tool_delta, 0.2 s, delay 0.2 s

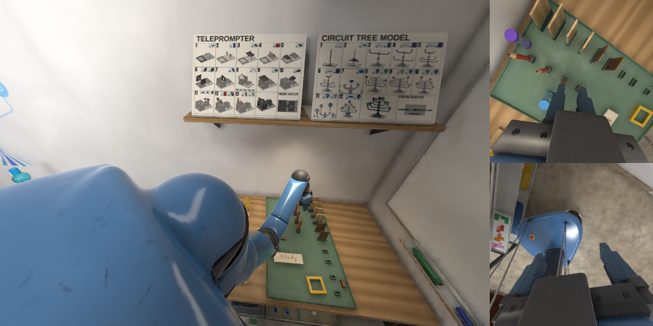R 278 763 -175, 0 100 0, 50 0 -87, 94. L 311 683 578, 29 95 9, 29 0 -96, 23. Base. Head 60 35. Camera 1640, 0 57 82, 100 0 0

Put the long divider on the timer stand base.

R500500500 L552547545491503529500 B500500500
